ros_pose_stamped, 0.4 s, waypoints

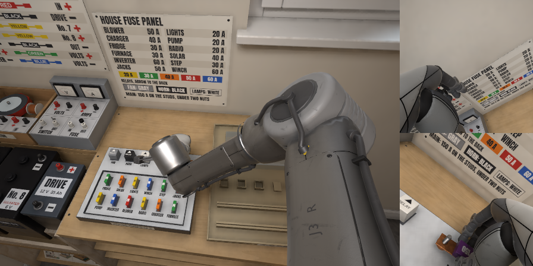R 698 -87 56, 5 -1 -100, 100 -8 5, 19, tips 16 34 133, 25 70 135, 7 69 135, -11 46 60. L 688 70 619, 0 0 -100, -100 0 0, 104, tips 9 10 133, 25 -112 135, 7 -113 135, -11 -113 131. Base. Camera 257 -187 711, 65 4 -76, 2 -100 -3
right_pose: {position: {x: 0.6981, y: -0.0867, z: 0.0562}, orientation: {x: 0.733, y: 0.680, z: 0.015, w: 0.018}}
right_gripper: {position: 0.0191}
right_thumb: {thumb_x: 0.0159, thumb_y: 0.0342, thumb_z: 0.1335}
right_index: {index_x: 0.0252, index_y: 0.0697, index_z: 0.1350}
right_middle: {middle_x: 0.0067, middle_y: 0.0694, middle_z: 0.1345}
right_ring: {ring_x: -0.0109, ring_y: 0.0465, ring_z: 0.0603}
left_pose: {position: {x: 0.6880, y: 0.0702, z: 0.6191}, orientation: {x: 0.707, y: -0.707, z: -0.001, w: 0.000}}
left_gripper: {position: 0.1037}
left_thumb: {thumb_x: 0.0088, thumb_y: 0.0099, thumb_z: 0.1331}
left_index: {index_x: 0.0249, index_y: -0.1125, index_z: 0.1348}
left_middle: {middle_x: 0.0065, middle_y: -0.1126, middle_z: 0.1353}
left_ring: {ring_x: -0.0113, ring_y: -0.1132, ring_z: 0.1313}
base: {forward: 0.0000, left: 0.0000, turn_left: 0.000}

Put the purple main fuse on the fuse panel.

right_pose: {position: {x: 0.6983, y: -0.0865, z: 0.0540}, orientation: {x: 0.733, y: 0.680, z: 0.014, w: 0.018}}
right_gripper: {position: 0.0205}
right_thumb: {thumb_x: 0.0159, thumb_y: 0.0331, thumb_z: 0.1333}
right_index: {index_x: 0.0254, index_y: 0.0707, index_z: 0.1350}
right_middle: {middle_x: 0.0067, middle_y: 0.0705, middle_z: 0.1345}
right_ring: {ring_x: -0.0109, ring_y: 0.0457, ring_z: 0.0608}
left_pose: {position: {x: 0.6883, y: 0.0700, z: 0.6189}, orientation: {x: 0.707, y: -0.707, z: -0.001, w: 0.000}}
base: {forward: 0.0000, left: 0.0002, turn_left: 0.000}
